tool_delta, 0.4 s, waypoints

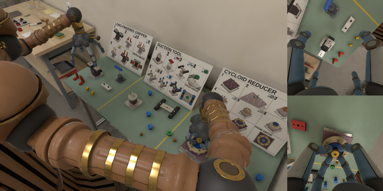R 230 803 433, 1 100 -1, -97 1 -26, 33, tips 0 -26 178, 27 0 179, 0 27 179, -26 0 178. L -416 685 1018, 0 100 0, 59 0 -81, 195, tips 0 110 179, 110 0 179, 0 -110 179, -110 0 179. Base. Camera 900, -4 73 68, 100 6 0

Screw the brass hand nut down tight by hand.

R500501500501500431499t500500500i500500500m500500500r500500500 L500500500500500500500 B500500500
